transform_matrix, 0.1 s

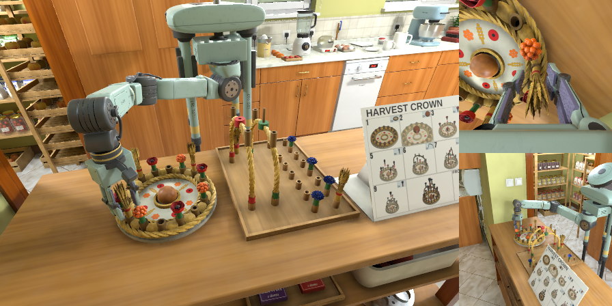R 740 -370 86, -1 0 -100, 63 -77 0, 42. Base. Camera 1245 -202 522, -82 17 -54, 23 97 -4
matrix: 0.774 0.634 -0.006 0.740 0.634 -0.774 0.002 -0.370 -0.003 -0.005 -1.000 0.086; gripper: 0.042
base: 0.000 0.000 0.000

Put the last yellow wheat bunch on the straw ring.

matrix: 0.774 0.634 -0.005 0.741 0.634 -0.774 0.001 -0.370 -0.003 -0.004 -1.000 0.117
